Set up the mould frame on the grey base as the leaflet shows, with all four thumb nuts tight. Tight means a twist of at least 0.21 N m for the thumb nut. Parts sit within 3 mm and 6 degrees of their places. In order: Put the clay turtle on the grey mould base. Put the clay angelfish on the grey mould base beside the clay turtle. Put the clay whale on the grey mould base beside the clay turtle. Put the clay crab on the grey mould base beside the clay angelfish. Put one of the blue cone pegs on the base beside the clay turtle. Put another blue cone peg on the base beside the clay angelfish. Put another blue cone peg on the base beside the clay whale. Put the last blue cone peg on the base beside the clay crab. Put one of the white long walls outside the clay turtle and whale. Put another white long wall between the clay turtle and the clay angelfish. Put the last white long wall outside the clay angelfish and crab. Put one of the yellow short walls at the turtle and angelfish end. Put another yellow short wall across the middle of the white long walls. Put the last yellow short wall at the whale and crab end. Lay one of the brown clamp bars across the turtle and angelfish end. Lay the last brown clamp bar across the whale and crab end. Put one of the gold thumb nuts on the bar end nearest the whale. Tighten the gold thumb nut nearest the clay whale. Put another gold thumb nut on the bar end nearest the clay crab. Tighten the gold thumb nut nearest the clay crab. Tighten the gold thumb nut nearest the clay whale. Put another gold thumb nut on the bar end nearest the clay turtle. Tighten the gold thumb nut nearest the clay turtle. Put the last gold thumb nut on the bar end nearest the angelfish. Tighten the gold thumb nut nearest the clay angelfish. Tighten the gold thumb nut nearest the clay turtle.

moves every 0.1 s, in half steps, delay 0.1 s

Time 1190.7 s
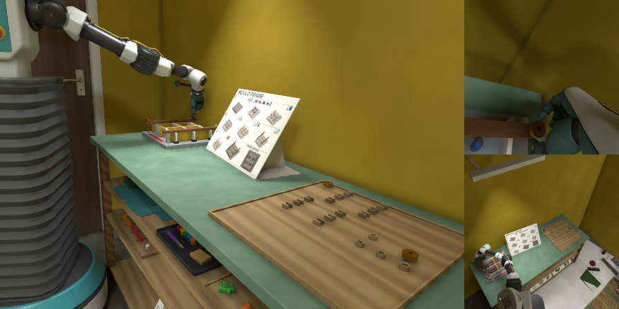C516 R451567662500600500484500599020t515522624i515572625m506544574r491540566l479539559e410500576

R495496497
Rt500504500i500496500
R496496499500502500500
R495496497500504500500t500504500i500496500
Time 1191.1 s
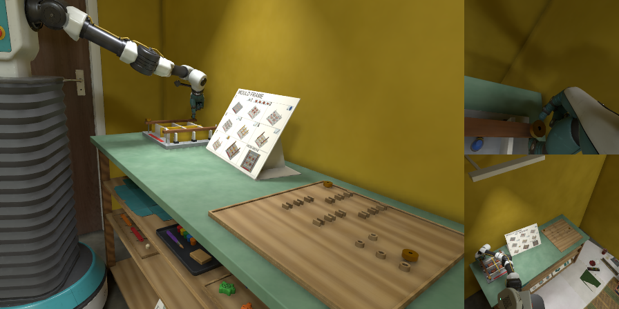C516 R451567662499600500485500599016t515525624i515569625m506544574r491540566l479539559e410500575

R497496496500506500500t500504500i500496500
R497496496500506498500i500496500
R497496496500514498500t500504500i500501500
R497496496500524498500t500509498i501491498m500500499
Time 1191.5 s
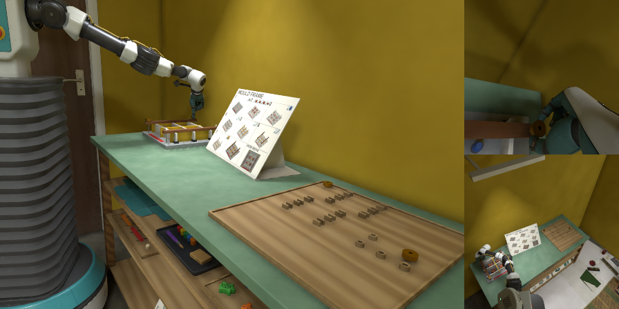C516 R450567662500600499490501600013t515527625i515567625m506544574r491540566l479539559e411500573

R499496496500538500500t502520493i503480493m500500497r500500498l500500498
R497496496500550500500t503529489i505470488r500500497l501500497
R495496497500558500500t503528489m500500497
R496494499502560500500t503528489i506470488m500500497r500500497l501501497
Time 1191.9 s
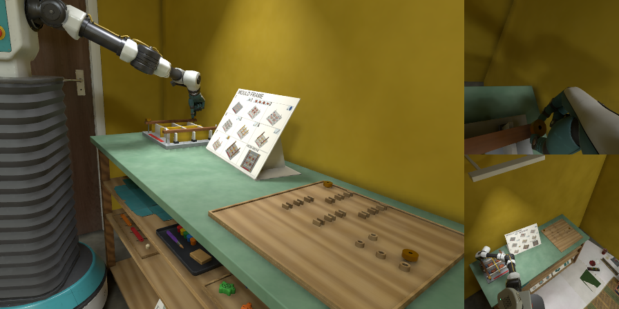C516 R451567661500600499521501598009t515530624i515566625m506544571r491540563l479539557e413500567

R496494499502564500500m500500497r500500497
R498494498500570500500m500500497l500500498
R497496496500576500500m500500497r499500497l500500498
R497496496500588500500
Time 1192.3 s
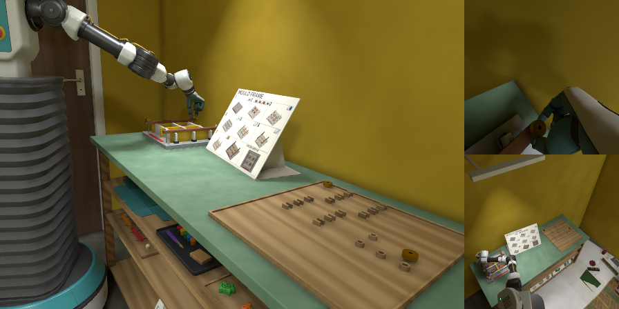C516 R450567662499600500568500573009t515530624i515566625m507544567r490540559l479540554e410506566

R497496496500604498500m500500497r500501497l500501498
R500496498500616500500
R500496498500616500500
R497496496498602498500m500501498r499501499l500501499
